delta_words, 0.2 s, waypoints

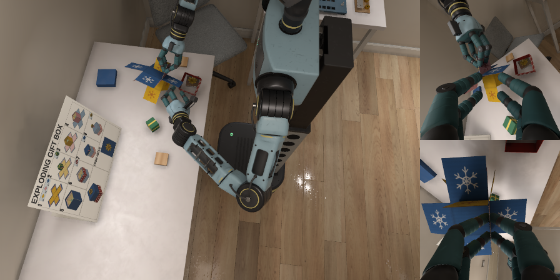R -150 1082 738, -34 78 -52, 91 13 -40, 0, tips 19 -6 129, 19 5 130, -19 7 130, -19 -4 130. L -111 1062 607, -21 37 90, 69 71 -13, 25, tips 18 21 131, 19 -21 131, -19 -21 131, -19 21 131. Base. Camera 2118, 2 93 37, 100 -2 0

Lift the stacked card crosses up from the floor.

R left 5 up 2 away 1 tipaway 2 ccw 6 tipright 1t500518490i500470479m500472481r501528480 L right 1 down 1 away 8 tipnear 3 cw 1 tipleft 7 open 1t500501500i500499500m500500500r500501500 B500500500
